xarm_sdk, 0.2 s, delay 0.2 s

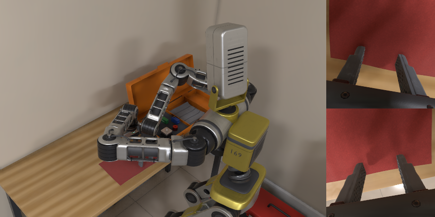R 301 150 27, 8 -2 -100, -23 -97 0, 48. L 410 124 27, -2 1 -100, 23 97 0, 48. Base. Camera -339 1088 1208, 41 -68 -61, -83 -56 6
right.set_servo_cartesian([301.4, 150.4, 27.3, 179.9, -4.5, -13.1])
right.set_gripper_position(372)
left.set_servo_cartesian([409.6, 123.5, 27.0, 179.9, -1.1, 166.8])
left.set_gripper_position(368)
base.move(0.0, 0.0, 0.0)

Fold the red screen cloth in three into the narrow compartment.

right.set_servo_cartesian([301.1, 150.5, 18.8, 180.0, -4.5, -13.1])
left.set_servo_cartesian([409.4, 124.6, 19.1, 179.9, -1.1, 166.8])
